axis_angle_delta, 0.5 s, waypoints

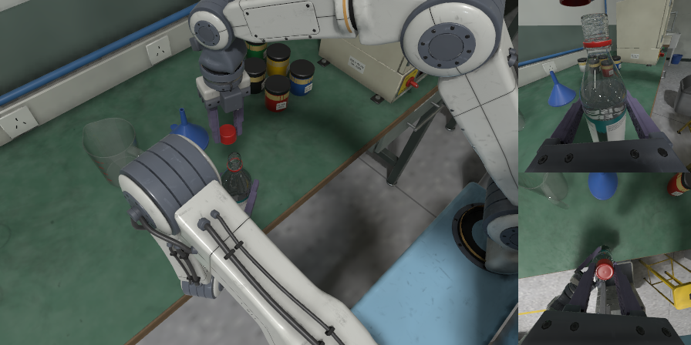R 735 18 277, 0 0 -100, -27 -96 0, 34. L 710 17 129, 56 -80 -22, -82 -57 0, 66. Camera 349 302 845, 40 -39 -83, -67 -74 2

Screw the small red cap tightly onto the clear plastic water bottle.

right position: -3.6 1.3 0.2; rotation: 0.04 0.04 1.00 6.5; gripper: 0.0
left position: 0.0 0.0 0.0; rotation: 0.85 0.10 0.51 0.2; gripper: 5.7
